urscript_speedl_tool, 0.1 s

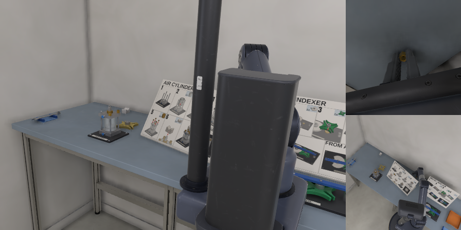R 312 506 1333, 0 100 0, -51 0 86, 12. Base. Camera 523, 1 30 96, 100 -5 0

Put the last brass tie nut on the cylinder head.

speedl(in_tool([-0.002, -0.005, -0.083, 0.01, 0.00, -0.13]), a=5)
rq_move(254)
set_base([0.000, 0.000, 0.00])
